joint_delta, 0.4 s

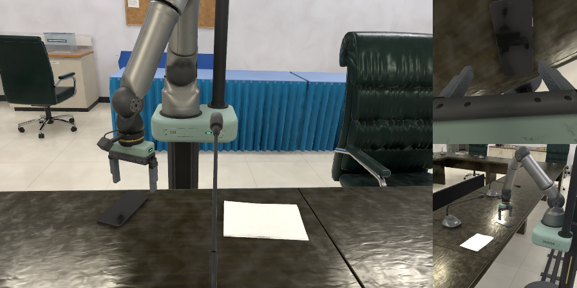R joints -11 37 -29 124 38 29 -24, 443 -103 828, 0 0 -100, -41 -91 0, 107. Torso joints 519. Camera 1160 68 1239, -92 6 -38, 5 100 4

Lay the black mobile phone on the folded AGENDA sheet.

R590562565462524458409500
